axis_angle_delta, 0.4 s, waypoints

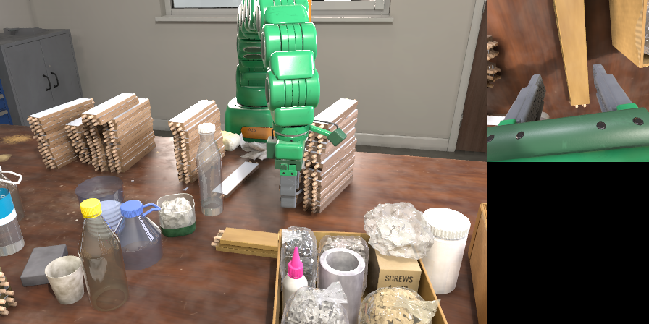R 818 251 147, -1 0 -100, 100 7 -1, 66. Camera 1560 370 569, -87 -25 -43, -26 96 -3

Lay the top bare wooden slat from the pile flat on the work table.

position: 1.1 0.8 -0.5; rotation: 0.03 -0.23 -0.97 3.1
